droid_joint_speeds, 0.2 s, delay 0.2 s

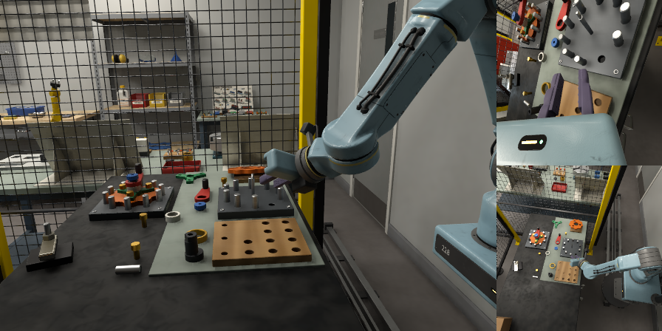R joints -29 30 -17 117 -100 49 -28, 592 -4 86, 56 -64 -53, -83 -41 -38, 25. Torso joints 588. Base. Camera 685 692 318, -5 -96 -27, -100 6 -3

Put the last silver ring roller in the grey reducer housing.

[0.12, 0.08, 0.20, -0.42, 0.61, 0.07, -0.11, 0.66, 0.000, 0.000, 0.000, 0.00]
